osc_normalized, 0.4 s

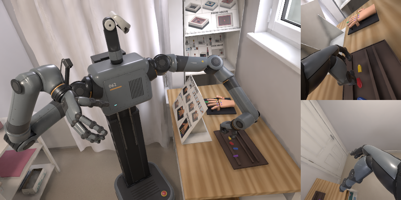R 450 -187 575, 23 77 -59, 88 -43 -22, 96, tips 17 -13 122, 29 106 123, 6 107 125, -18 107 121. L 344 506 38, 0 -1 -100, 100 -4 0, 18, tips 17 -23 108, 26 -70 109, 6 -44 74, -13 -40 66. Base. Camera 965 -244 953, -76 33 -56, 46 88 -11

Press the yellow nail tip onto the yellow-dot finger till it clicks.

[0.000, 0.000, 0.000, 0.000, 0.000, 0.000, -1.00, 0.000, 0.000, 0.000, 0.000, 0.000, 0.000, 0.000, 0.000, 0.000, 0.000, 0.000, 0.000, 0.025, 0.089, -0.172, 0.001, 0.001, -0.014, 0.64, 0.000, 0.000, 0.000, 0.000, 0.000, 0.000, 0.000, 0.000, 0.000, 0.000, 0.000, 0.000, 0.000, 0.000, 0.000]
